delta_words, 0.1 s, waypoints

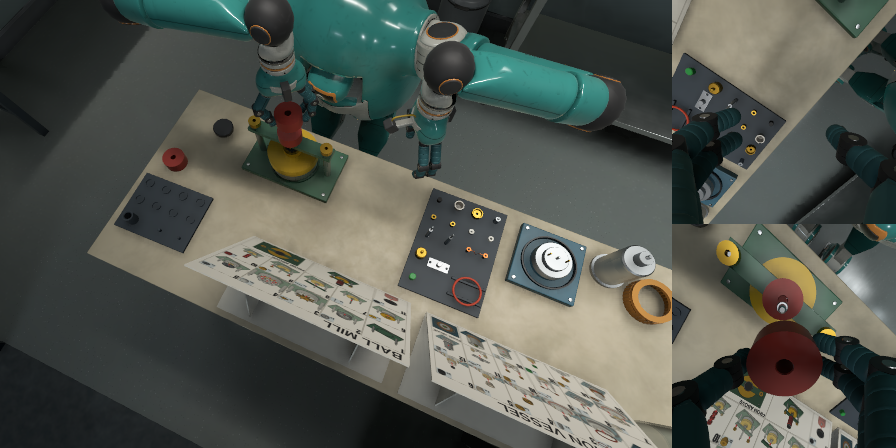R -97 658 474, 0 100 0, 95 0 33, 49, tips 0 -34 145, 12 31 146, -12 33 147. L 164 675 400, 0 100 0, -19 0 98, 73, tips 0 46 145, 12 -45 146, -12 -45 146. Base. Camera 917, 0 94 34, 100 0 0

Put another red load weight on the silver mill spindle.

R left 3 up 3 away 8 tipaway 0 close 15t500526492i500480495m500479495 L right 0 open 1t500501500i500500500m500499500 B500500500
